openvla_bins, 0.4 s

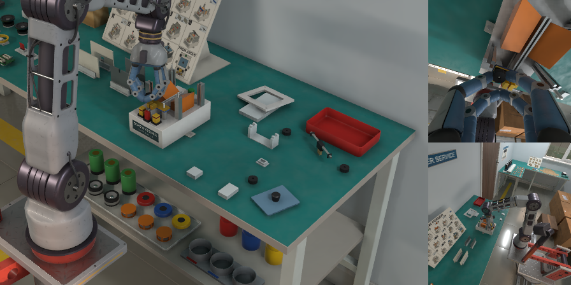R -180 -124 1813, -9 92 37, 96 18 -21, 18, tips 18 -17 146, 18 17 146, -18 5 142, -18 -5 142. Base. Camera 1100, 2 -80 -59

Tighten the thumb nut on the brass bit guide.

125 128 130 127 174 161 6 128 128 128 128 128 128 128 128 128 128 128 128 128 128 128
